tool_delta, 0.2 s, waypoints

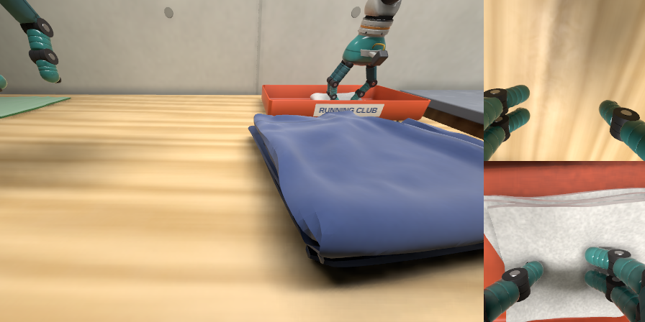R 290 120 528, -2 98 19, -100 -2 0, 36, tips 0 -28 145, 12 26 146, -12 26 146. L -244 21 218, 8 100 -5, -10 6 99, 62, tips 0 40 146, 12 -39 147, -12 -39 147. Base. Head 0 32. Camera 154, 0 53 85, 100 0 0

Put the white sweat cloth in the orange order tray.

R500494501500500499498t500502500i500500500m500498500 L500500500500500500501t500500500i500500500m500499500 B500500500
